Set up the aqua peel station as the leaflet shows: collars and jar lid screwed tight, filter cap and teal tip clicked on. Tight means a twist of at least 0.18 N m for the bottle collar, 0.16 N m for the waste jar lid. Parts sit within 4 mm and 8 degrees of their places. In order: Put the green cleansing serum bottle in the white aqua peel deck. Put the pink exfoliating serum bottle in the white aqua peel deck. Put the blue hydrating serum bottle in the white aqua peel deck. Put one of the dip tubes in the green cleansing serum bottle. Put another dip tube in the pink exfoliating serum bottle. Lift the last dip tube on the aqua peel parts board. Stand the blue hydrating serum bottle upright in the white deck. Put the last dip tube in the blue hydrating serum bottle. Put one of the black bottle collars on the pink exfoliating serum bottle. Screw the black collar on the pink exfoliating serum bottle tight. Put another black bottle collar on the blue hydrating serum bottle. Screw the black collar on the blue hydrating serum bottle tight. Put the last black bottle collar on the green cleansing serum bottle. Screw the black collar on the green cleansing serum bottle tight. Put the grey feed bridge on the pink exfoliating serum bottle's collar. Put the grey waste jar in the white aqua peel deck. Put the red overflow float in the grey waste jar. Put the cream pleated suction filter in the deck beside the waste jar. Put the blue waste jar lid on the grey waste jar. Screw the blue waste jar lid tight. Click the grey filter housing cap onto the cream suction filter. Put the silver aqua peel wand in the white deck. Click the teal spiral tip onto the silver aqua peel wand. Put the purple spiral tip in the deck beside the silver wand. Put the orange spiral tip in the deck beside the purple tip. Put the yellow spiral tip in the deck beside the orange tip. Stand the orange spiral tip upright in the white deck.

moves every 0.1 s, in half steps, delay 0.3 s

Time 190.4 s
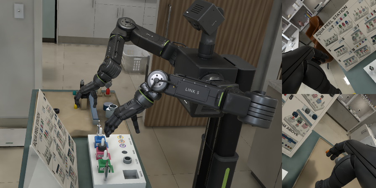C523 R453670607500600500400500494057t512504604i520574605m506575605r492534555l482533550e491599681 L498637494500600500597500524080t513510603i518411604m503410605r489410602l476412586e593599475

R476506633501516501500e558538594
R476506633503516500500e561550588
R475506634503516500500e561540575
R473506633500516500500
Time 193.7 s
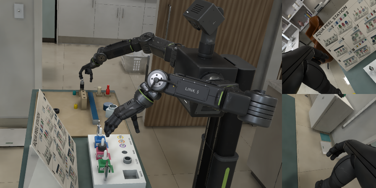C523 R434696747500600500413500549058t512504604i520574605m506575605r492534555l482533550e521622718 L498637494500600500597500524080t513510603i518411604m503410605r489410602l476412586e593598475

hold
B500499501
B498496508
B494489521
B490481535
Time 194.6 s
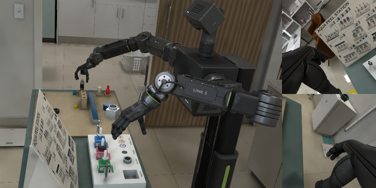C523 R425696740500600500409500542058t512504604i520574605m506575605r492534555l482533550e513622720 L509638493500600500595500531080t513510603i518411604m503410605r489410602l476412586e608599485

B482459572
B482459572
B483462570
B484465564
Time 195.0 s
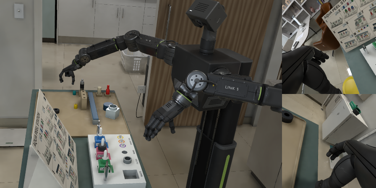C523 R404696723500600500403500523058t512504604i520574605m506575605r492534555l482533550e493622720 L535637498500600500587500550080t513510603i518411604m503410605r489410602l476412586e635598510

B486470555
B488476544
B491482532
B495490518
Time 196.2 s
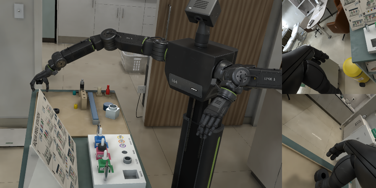C523 R381696690500600500400500494058t512504604i520574605m506575605r492534555l482533550e469622714 L570637512500600500569500572080t513510603i518411604m503410605r489410602l476412586e660598547

R504480504
R505462513
R505436518
R505422521500502500500
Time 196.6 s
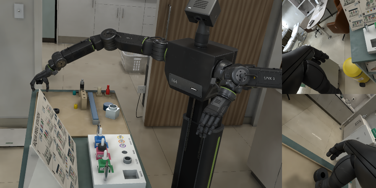C523 R381696690500600500400500494058t512504604i520574605m506575605r492534555l482533550e469622714 L570637512500600500569500572080t513510603i518411604m503410605r489410602l476412586e660598547

R505430521
R505454521
R503488514
R500512508
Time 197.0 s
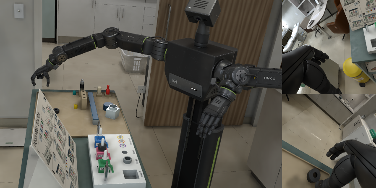C523 R381686693500600500400500495058t512504604i520574605m506575605r492534555l482533550e473620720 L570637512500600500569500572080t513510603i518411604m503410605r489410602l476412586e660598547

R500516503
R501510501
hold
hold
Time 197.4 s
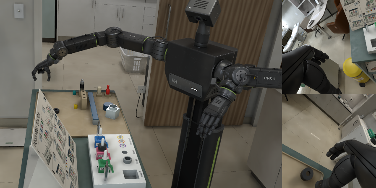C523 R381684696500600500400500495058t512504604i520574605m506575605r492534555l482533550e473621720 L570637512500600500569500572080t513510603i518411604m503410605r489410602l476412586e660598547

hold
R503514500
R503532497
R504556496
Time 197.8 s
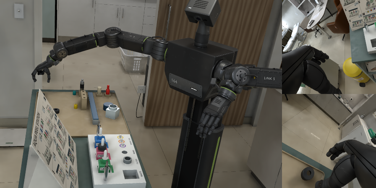C523 R381685696500600500400500495058t512504604i520574605m506575605r492534555l482533550e473621720 L570637512500600500569500572080t513510603i518411604m503410605r489410602l476412586e660598547

R504570493
R504574493
R504566496
R503550497
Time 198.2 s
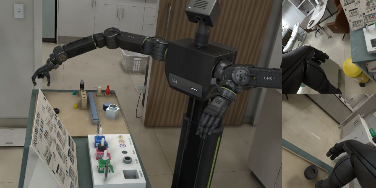C523 R381693695501600500400501495058t512504604i520574605m506575605r492534555l482533550e471622717 L570637512500600500569500572080t513510603i518411604m503410605r489410602l476412586e660598547

R501534499t500503500i500496500m500497500
R501520499t500509500i500490500m500492500
R501510501t500512500i500487500m500488500
Rt500511500i500488500m500494500
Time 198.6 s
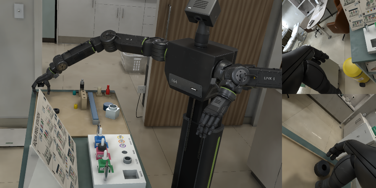C523 R381703694501600500400501495056t512505604i520573605m506574605r492534555l482533550e469625713 L570637512500600500569500572080t513510603i518411604m503410605r489410602l476412586e660598547

Rt500510500i500496501m500501500
Ri499499500m499499500
Rt500501499i499497499m499496499
Rt501506498i499493499m500492499r500500498l500500498
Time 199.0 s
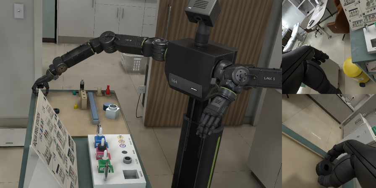C523 R381704694500600500400500495036t512518605i521564606m506569605r492534555l482533550e468625712 L570637512500600500569500572080t513510603i518411604m503410605r489410602l476412586e660598547

R504500501t501512496i499489498m500489498l501500498
R504490501t501512497m500489498r500500498l501500498
R507480501r500500498l501501498
R509470502t502511497i498487497m499487497r500500498
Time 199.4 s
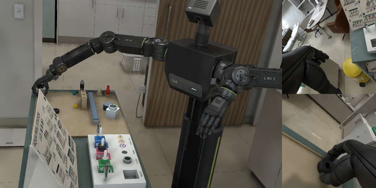C523 R381704694500600500400500495030t513524603i520564605m505569605r492534554l482533549e468626712 L570637512500600500569500572080t513510603i518411604m503410605r489410602l476412586e660598547

R510464501t502509498i498488498m499492499r500500498l500500498
R507474501t502508498i499491499m500496500r500500498l500500498
Rt501510497i499493499m500498500r500500498
Rr500500498l500500498
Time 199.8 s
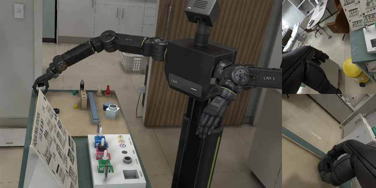C523 R382701694500600500400500495026t513523603i520561605m505562604r492534552l483533546e470624714 L570637512500600500569500572080t513510603i518411604m503410605r489410602l476412586e660598547

Rt501512497i499491499m500496499r500500498
hold
hold
Rr500501499l500501499
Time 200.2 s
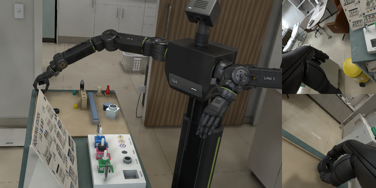C523 R382699694500600500400500495026t512523603i520561606m505562605r492534549l482533544e470624715 L570637512500600500569500572080t513510603i518411604m503410605r489410602l476412586e660598547

R507496493500498500500
R516490482500492500500
R531486463500482500500
R548480438499470501500r499501499l500501500
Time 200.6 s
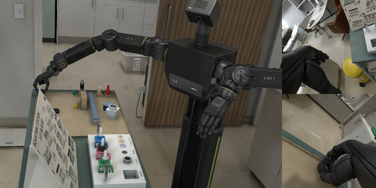C523 R382699694500600500400500495026t512523604i520561606m505562605r492535548l482534543e470624715 L570637512500600500569500572080t513510603i518411604m503410605r489410602l476412586e660598547

R563478419499462501500t501513497i499491498
R571476405500458500500t502515496i499490498m500495499
R575476400500456500500t502517495i499489498m500494499
R575478400499454499500t502517494i498489497m500493498
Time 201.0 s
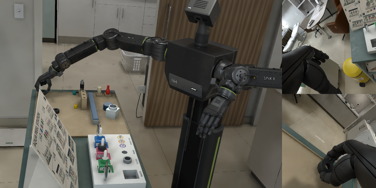C523 R389697685500600500402500480026t512523604i520561606m505562605r491536547l482535543e473622720 L570637512500600500569500572080t513510603i518411604m503410605r489410602l476412586e660598547

R574474405499454499500t502519494i498487497m500492498
R575472409499454499500
R574468410499454499500
R574468407499454499500
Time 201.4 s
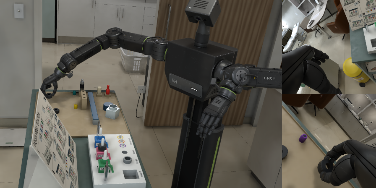C523 R401693668499600501411500455025t512524604i520560606m505562605r491536547l482535543e475622723 L570637512500600500569500572080t513510603i518411604m503410605r489410602l476412586e660598547

R572468406499454499500
R575468406499454499500
R574470405499454499500
R569472406500454497500e477490466 Le500500500
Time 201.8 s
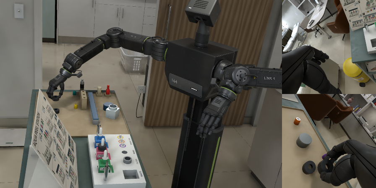C523 R413687652499600500426500432025t512523604i521560606m505562605r491536547l482535543e475621723 L570637512500600500569500572080t513510603i518411604m503410605r489410602l476412586e660598547

R568474408500454500500e474488460
R570474412500454500500t504519494
R573474415500454500500
R574472416499454499500
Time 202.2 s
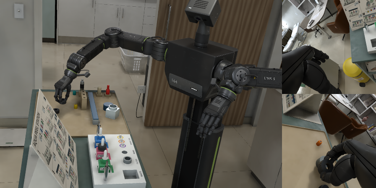C523 R425682635500600500448500415025t512524604i521560606m505562605r491536547l482535543e472620718 L570637512500600500569500572080t513510603i518411604m503410605r489410602l476412586e660598547

R575468414499456499500
R577468413499456499500
R577470410500456500500e473482432
R576472407500454500500e472478421
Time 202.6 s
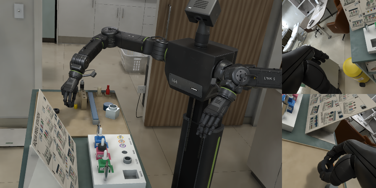C523 R438678620499600500473500404025t513523604i521560606m505562605r491536547l482535543e468618711 L570637512500600500569500572080t513510603i518411604m503410605r489410602l476412586e660598547

R572474406500454500500
R567474409499454499500
R567476412499456499500
R572480412499456499500
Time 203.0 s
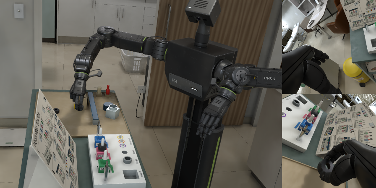C523 R451673603499600501500501400025t513524604i521560606m505562605r491536547l482535543e463615698 L570637512500600500569500572080t513510603i518411604m503410605r489410602l476412586e660598547

R575482409499456499500
R576482405499456499500e496498391
R572490409500458500500e504498392
R563502419499462501500
